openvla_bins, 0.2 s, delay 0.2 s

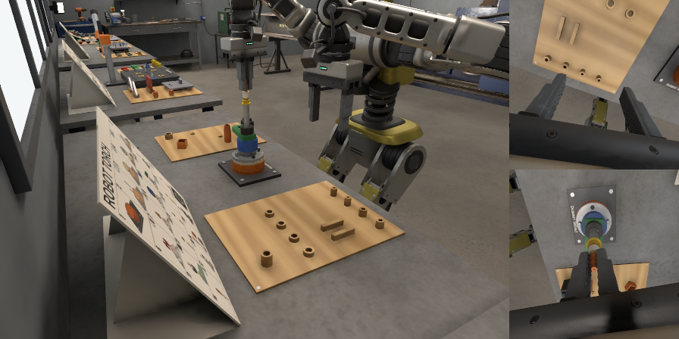R -24 -223 921, 2 90 44, -81 27 -52, 9. L 152 -103 717, 2 90 44, -60 -34 72, 70. Base. Camera 1236, -2 -90 -44

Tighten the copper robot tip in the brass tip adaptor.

127 128 128 126 46 88 57 128 128 128 128 128 128 161 128 128 128
